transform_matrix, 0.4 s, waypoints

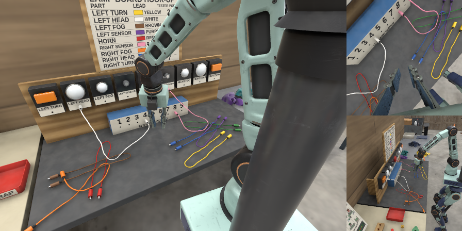R 439 130 151, 25 -11 -96, -43 -90 -1, 28. Base. Camera -158 268 558, 81 -28 -52, -33 -94 -1
matrix: 0.868 -0.431 0.247 0.439 -0.416 -0.903 -0.112 0.130 0.271 -0.006 -0.963 0.151; gripper: 0.028
base: 0.000 0.000 0.000

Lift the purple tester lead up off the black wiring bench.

matrix: 0.791 -0.592 0.154 0.423 -0.580 -0.806 -0.117 -0.022 0.194 0.003 -0.981 0.089
